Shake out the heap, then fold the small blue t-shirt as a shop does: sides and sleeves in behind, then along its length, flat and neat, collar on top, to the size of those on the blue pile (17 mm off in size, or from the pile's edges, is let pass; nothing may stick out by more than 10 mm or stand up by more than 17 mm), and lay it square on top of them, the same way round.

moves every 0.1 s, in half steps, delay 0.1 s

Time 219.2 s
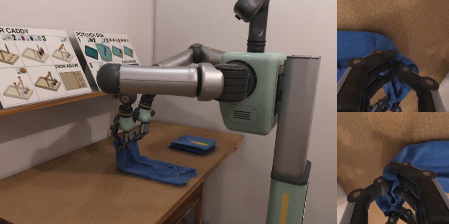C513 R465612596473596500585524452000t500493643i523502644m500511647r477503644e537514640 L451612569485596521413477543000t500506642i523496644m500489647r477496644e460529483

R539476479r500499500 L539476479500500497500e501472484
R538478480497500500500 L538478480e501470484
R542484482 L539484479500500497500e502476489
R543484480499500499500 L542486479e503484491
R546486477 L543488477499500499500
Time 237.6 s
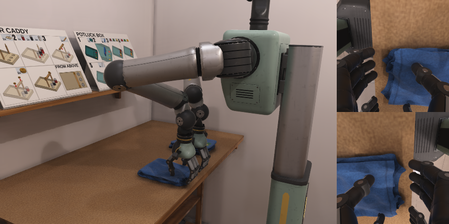C513 R532630562494600498588504453058t500459645i523534646m500535647r477537647e527524627 L517630535498600505412496547061t500541645i523462647m500462646r477466647e463528494

R506524500t500505500r500496500 L504522498t500495500i500505500m500504500e506516500
R503520500t500502500i500499500m500499500r500498500 L504520498t500499500i500501500m500501500r500501500e504516496
R501512499t500507499i500497500m500498500r500496500 L501512501500500500500t500495499i500502500m500502500r500502500e503510497
Rt500502500i500499500r500498500 Lt500498500i500502500r500501500e501506496
R503500500t500504499i500497499m500497499r500497499 L503500500t500497500r500502500
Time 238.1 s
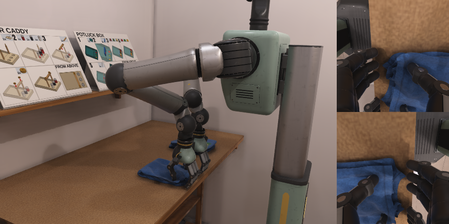C513 R532634562495600499588504453046t500468645i523530647m500531647r477531647e528528626 L518635534498600505412496547047t500533645i523468647m500469647r477470647e464531495

Rt500499500i500501500m500499500r500500499 Lt500493498i500504499m500504499r500504499
Ri500501500r500501500 Lt500499500i500502500m500501500r500500499
Li500501500r500499500
Lt500502501
Lt500502501
R503500500
R503502500 L501502499
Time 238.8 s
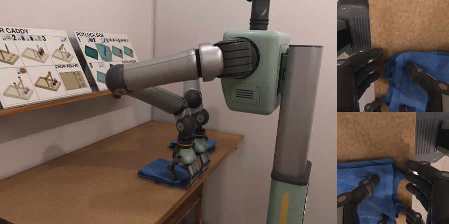C513 R533635562495600499588504453043t500469645i523529646m500529647r477530646e528528626 L518635534498600505412496547042t500531645i523471647m500471647r477471647e464531495

R501504501 L501504499
R500504500 L501504501
R501504499t500500501 L501502501
R503504500 Lt500501500
R503504500 L501504499
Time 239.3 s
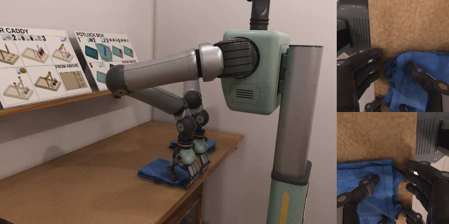C513 R533636562495600499588504454043t500468645i523529646m500529647r477530646e528528626 L518636534498600505412496547043t500531645i523471647m500470647r477471647e464532495

Rt500501500
hold
R503504500
hold
hold
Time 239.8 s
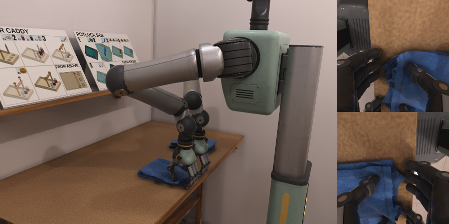C513 R533636562494600499588505454043t500469645i523529646m500529647r477530646e528529626 L518636534498600505412495547043t500531645i523471647m500470647r477471647e464532494

hold
L501504501
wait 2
Rt500502500i500499500m500498500r500498500 Lt500499500i500502500m500502500r500502500
R500502500m500499500r500499500 L500502500t500498500i500501500m500501500r500501500
R499502501t500506499i500498500m500497500r500497500 L499502501t500494499i500503499m500503499r500503499
R497504503t500503500i500498500 L499502501t500498500i500503500m500502500r500502500
R499502501t500501500i500499500m500499500r500499500 L499502501i500501500m500501500r500501500
R499502501t500505500i500497500m500497500r500497500 L499502501t500496500i500502500m500502500r500503500
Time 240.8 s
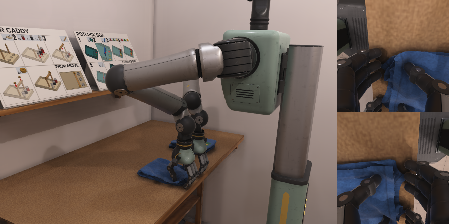C513 R532636562494600499588505453037t500472644i523528646m500526646r477527646e528529627 L517636535497600505412495547037t500528644i523474646m500473646r477473646e464532494

R499502501t500510498i500495499m500495499r500495499 L497502503t500499501i500502500m500502500r500502500
R499502501t500512497i500493499m500493499r500493499 L497502503t500497501i500504500m500504500r500504500
R499502501t500512497i500494499m500493499r500494499 L499502501t500497501i500504500m500504500r500504500
R500502500i500495499m500494499r500495499 L499502501t500497501i500504500m500504500r500504500
R500502500t500508498i500495499m500495499r500495499 L499502501t500497500i500504500m500504500r500504500
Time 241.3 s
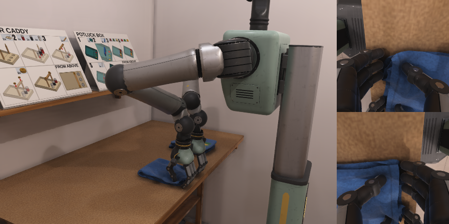C513 R531636563494600499588505454022t500480643i523522645m500521646r477521646e528528627 L516636535498600505412495547029t500524644i523477646m500476646r477477646e464532494

R501502501t500507498i500495499m500496499r500495499 L499502501t500497500i500504500m500504500r500504500
R500502503t500506499i500496500m500496500 L499502501t500497500i500504500m500504500r500504500
R499502501t500505499i500497500m500496500r500497500 L499504501t500497501i500504500m500504500r500504500
R497502503t500504499i500497500r500497500 L497504503t500497501i500504500m500504500r500504500
Rt500504499i500497500m500496499r500497500 L499502501t500497501i500504500m500504500r500504500
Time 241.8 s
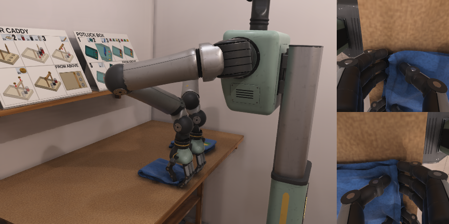C513 R530637563494600499588504453010t500488641i523516645m500515645r477515645e529528628 L515636536498600505412495547020t500519644i523483646m500481646r477482646e464531493

R497502503t500504500i500497500m500496499r500497500 L499502501t500497501i500504500m500505500r500504500
R497502503 L499504501t500497501i500504500m500505500r500504500
R497504503t500504500i500497500m500496500r500498500 L499504501t500496500i500504500m500505500r500504500
R497504503i500497499m500495499r500498500 L499502501t500496500i500504500m500505500r500505500
R497502503t500503499i500496499r500498500 L499504501t500496500i500504500m500505500r500505500
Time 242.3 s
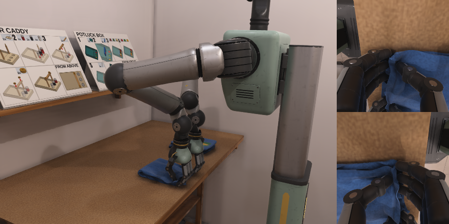C513 R529637564495600498588504453004t500492641i523513645m500514645r477511645e529528628 L514636536497600505412495547009t500514644i523488646m500487647r477488646e463531493

Rt500503499i500496499m500494499r500498500 Li500505500m500506499r500505500
Rt500503499r500498500 L503502500t500497501i500505500m500507499r500505500
Ri500496500 Lt500502501i500505500m500507499r500505500
Rt500503500 Li500505500m500507499r500506500
Rt500504499 Li500505500m500507499r500506500
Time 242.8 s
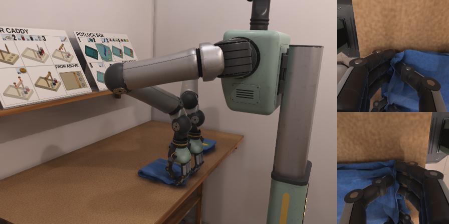C513 R528637564495600498588504453001t500493641i523511645m500512646r477509645e529528628 L514636537498600505412495547003t500512645i523495647m500491648r477494647e463530493

Ri500497499m500494498r500498500 Li500504500m500508499
Rt500504499i500496499 Lt500497499i500501499m500504498r500502498
Lt500491497i500503498m500506497r500504497
R500502503t500504499m500493498r500498499 Lt500486494i500505497m500509495r500507496
hold
Rt500504499
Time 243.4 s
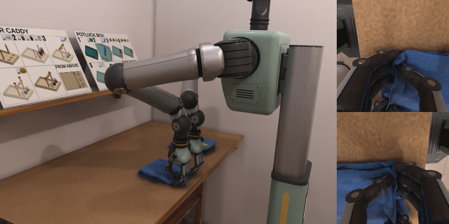C513 R528636564495600498588504453001t500494641i523509645m500512646r477508645e529528629 L514636537498600505412496547001t500512644i523499646m500493648r477498646e463530493

Ri500497499r500498500 Lt500488495
Rt500505498
Ri500496499m500492498
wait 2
R501502501502500504500t500505498r500498499 L504502498500500503500
R501502501504500507500 L504502498503500506500
R501502501506500508500 L504502498503500508500
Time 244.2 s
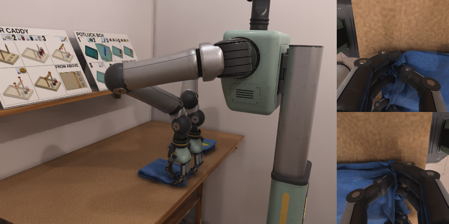C513 R528636564494600498588504453000t500494641i523507645m500512647r477507645e529528628 L513636537497600505412495546000t500510644i523503644m500492648r477500645e463530493

R501502501506502511500 L504502498505498510500
R503500500506502514500 L506502497506498511500
R503500500507500512500m500491497 L506500497507500512500
R503502500507500512500i500498499 L504502498506500514500
R503502500507502512500t500506498 L504502498505500513500
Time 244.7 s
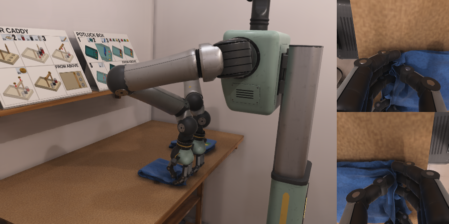C513 R529636564485599503587515453000t500494642i523507645m500512647r477506644e526529623 L514636537489599510412485545000t500510644i523503644m500492648r477500645e465533497

R503502500505502510500 L504502498505500510500
R504502498503500506500 L504502498
R506502500r500498500 L506500497
R506502500501500501500 L506502497501500501500
R507502498 L508502497
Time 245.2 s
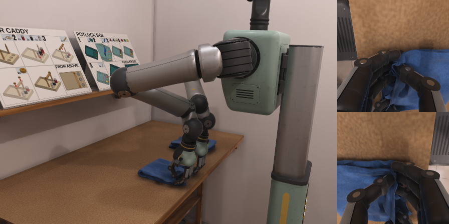C513 R529636564477597508585524454000t500494642i523506644m500512647r477505644e524530619 L514636536481597514413477544000t500510644i523503644m500492648r477501645e466534501

R510502495i500498500 L510502495
R511502494 L513500495
R511500494m500491497 L514500497
R511500491t500507497 L514500500500500500500
R511500488 L517500499
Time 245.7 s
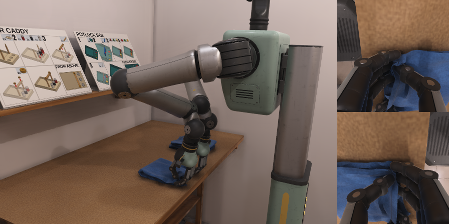C513 R531636564477597508585524454000t500494642i523505645m500512647r477504644e524531617 L516636535480597514414476544000t500510644i523503644m500492648r477501645e467536502

R501498499500500500500 L503498500500500500500
Ri500499500
hold
Rm500490497
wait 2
R501500499499500501500r500499500 L503500500503500500500
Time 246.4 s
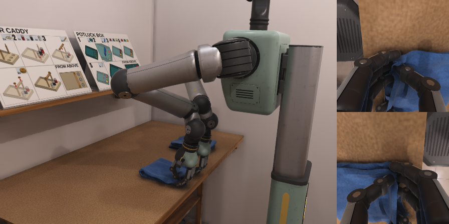C513 R532636564477597508585524454000t500494642i523504645m500511647r477503644e524531617 L516636534480597513413476544000t500510644i523503644m500492648r477501645e467536502

R501500499497500503500 L503500500504500498500
R503500500494500503500 L503500500506500497500
R503500500492500503500 L504500501507502496500
R501500499492500503500 L504500501507502496500
R501500499493500504500t500508497 L503500500507500496500
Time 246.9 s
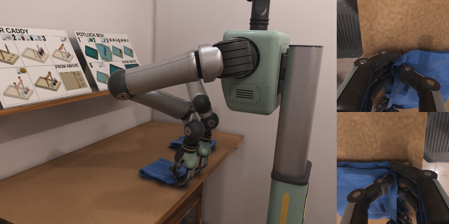C513 R531636563475597504585524452000t500494643i523504645m500511647r477503644e526531621 L516636534483597518413476544000t500510644i523503644m500492648r477501645e465536497

R501500499494500503500 L503500500506500497500
R503500500496500502500i500499499 L503500503504500498500
Rm500489496 L503500503
R501500499499500501500r500499500
hold
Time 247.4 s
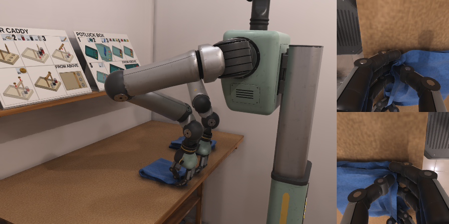C513 R531636563473596500584524452000t500495643i523503644m500512648r477503644e528532625 L516636535484596522413476543000t500510644i523503644m500492648r477501645e464536490

hold
R501500501
L501500501
R497500503t500508496 L499500501 B498500500
R494500503 L496500504 B496500500
R493500504 L493500507 B494500500
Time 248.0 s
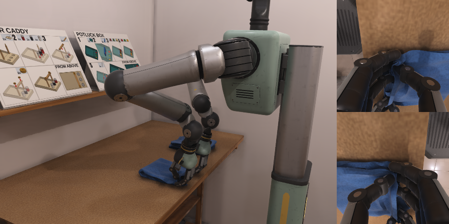C513 R531636563473596500584523452000t500495643i523503644m500512648r477503644e528531625 L516636535485596522413476543000t500510644i523503644m500492648r477501645e464536489

R489500506 L490500507 B493500500
R488500507 L486500509 B492500500
R485500510 L485500510 B490500500
R482500510 L482500510 B489500500
R482500510 L481500512 B488500500
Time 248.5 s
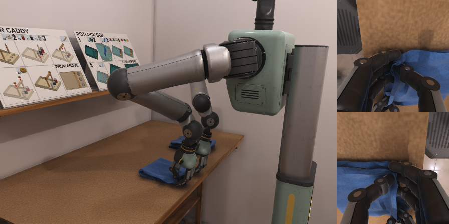C513 R531636563473596500584524452000t500495643i523503644m500512648r477503644e533530626 L516636535484596522413476543000t500510644i523503644m500492648r477501645e467534485

R481500512 L479500513 B487500500
R476500513 L476500513 B486500500
R476500513 L476500513 B486500500
R475500515 L475500515 B485500500
R474500514e505486513 L474500516e497488494 B484500500
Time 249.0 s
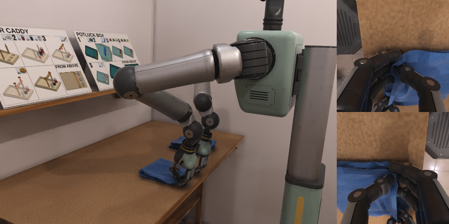C513 R531636563473596500584524452000t500495643i523503644m500512648r477503644e542528627 L516636535484596522413476543000t500510644i523503644m500492648r477501645e473531479

R472500515 L474500516e496486496 B483500500
R475500515 L474500516e497490494 B484500500
R474500516 L474500516e496490493 B484500500
R472500515 L472500515e497490494 B484500500
R472500515 L472500515e497492494 B483500499
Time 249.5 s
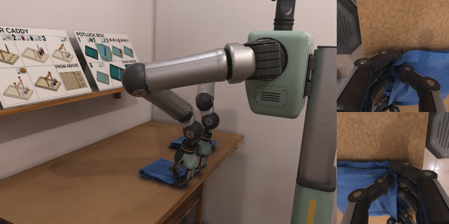C513 R531636563473596500584524452000t500495643i523503644m500512648r477503644e551525626 L516636535484596522413476543000t500510644i523503644m500492648r477501645e480528474

R475500515 L475500515e498496496 B484500499
R476500513 L475500515e499494499 B485500500
R476500513 L475500515e499492501 B486500500
R476500513 L478500515 B486500500
R479500513 L479500513 B487500500
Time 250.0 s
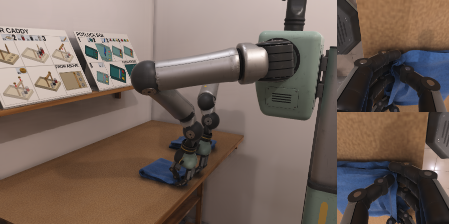C513 R531636563473596500584524452000t500495643i523503644m500512648r477503644e559523624 L516636535485596522413476543000t500510644i523503644m500492648r477501645e487526469

R483500512 L482500510 B488500500
R483500509 L483500509 B489500500
R486500509 L486500509 B491500500
R490500507 L490500507 B493500500
R490500507 L490500507 B493500500
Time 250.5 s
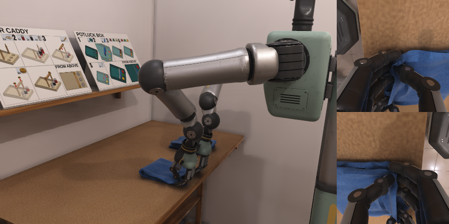C513 R531636563473596500584524451000t500495643i523503644m500512648r477503644e566522622 L516636535484596522413476543000t500510644i523503644m500492648r477501645e493525466

R493500504 L493500504 B495500500
R497500503 L497500503 B497500500
R499500501 B498500500
L501500501
hold
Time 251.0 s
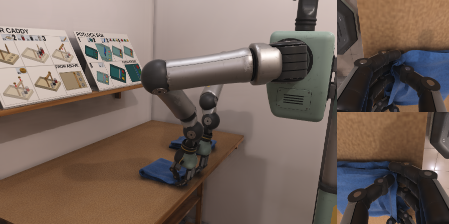C513 R531636563473596500584524451000t500495643i523503644m500512648r477503644e568522621 L516636535484596522413476543000t500510644i523503644m500492648r477501645e495525465

hold
L503498500
L503500500
R503502500 L503502500
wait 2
R503500500
R504500498 L506500497
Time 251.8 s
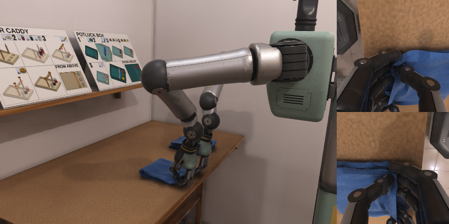C513 R531636563473596500584524451000t500495643i523503644m500512648r477502644e568522621 L516636535484596522413476543000t500510644i523503644m500492648r477501645e495525465

R508500497 L508500497
R511500494 L510502495
R513500495 L511502494
R513502495 L512500493
R511502497 L512500493
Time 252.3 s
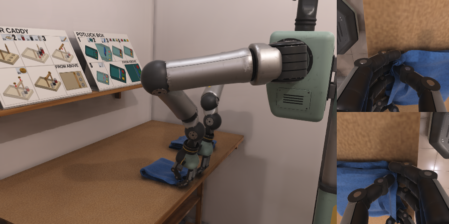C513 R533637562473596500584524452000t500495643i523503644m500512648r477503644e568522621 L518636534484596522413476543000t500510644i523503644m500492648r477501645e495525465

R510500495 L511502494
R511500494 L510502495
R511502494 L511500494
R511502494 L511500494
R514500494 L511500494
